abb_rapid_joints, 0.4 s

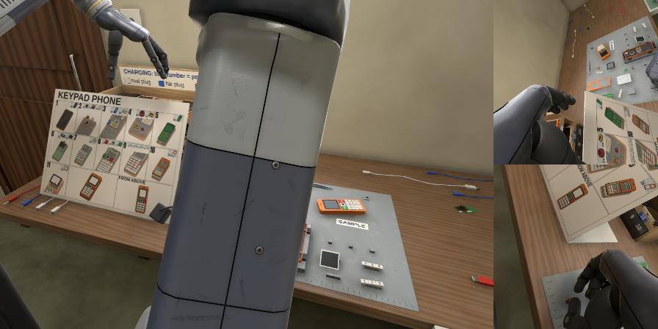R joints 7 -29 -26 103 10 -44 -37, 271 -14 840, 0 0 -100, 71 71 0, 1, tips 18 34 105, 19 57 106, 6 44 73, -10 41 65, -21 39 59. L joints 62 61 -63 107 86 -90 -29, 429 196 1153, 0 0 -100, -42 91 0, 96, tips 15 12 123, 21 -106 124, 4 -106 125, -13 -107 122, -28 -104 102. Torso joints 731. Base. Camera -141 -245 1294, 83 25 -49, 29 -96 1
T_ROB_R: MoveAbsJ [6.8,-29.0,-25.9,102.6,9.7,-44.3,-37.4], vmax, fine, tool0;
T_ROB_R: g_MoveTo 1.2;
T_ROB_R: Set_thumb [17.7,34.2,105.0];
T_ROB_R: Set_index [18.6,57.2,106.5];
T_ROB_R: Set_middle [5.9,43.6,72.9];
T_ROB_R: Set_ring [-10.1,40.6,65.3];
T_ROB_R: Set_little [-21.3,39.0,59.2];
T_ROB_L: MoveAbsJ [62.3,60.6,-62.7,106.5,85.5,-89.8,-29.4], vmax, fine, tool0;
T_ROB_L: g_MoveTo 96.0;
T_ROB_L: Set_thumb [15.0,12.0,123.1];
T_ROB_L: Set_index [21.1,-105.7,124.2];
T_ROB_L: Set_middle [4.0,-106.2,125.3];
T_ROB_L: Set_ring [-12.6,-106.9,121.6];
T_ROB_L: Set_little [-28.2,-104.4,102.2];
Set_torso [731.1];
Set_base [0.0,0.0,0.0];

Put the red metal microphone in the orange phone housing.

T_ROB_R: MoveAbsJ [6.8,-28.9,-25.9,102.7,9.7,-44.4,-37.3], vmax, fine, tool0;
T_ROB_R: g_MoveTo 3.7;
T_ROB_R: Set_thumb [17.9,33.3,106.3];
T_ROB_R: Set_index [18.0,60.7,107.6];
T_ROB_R: Set_middle [5.9,43.6,74.2];
T_ROB_R: Set_ring [-10.0,40.6,65.8];
T_ROB_R: Set_little [-21.3,39.1,59.7];
Set_base [-0.2,-0.1,0.0];
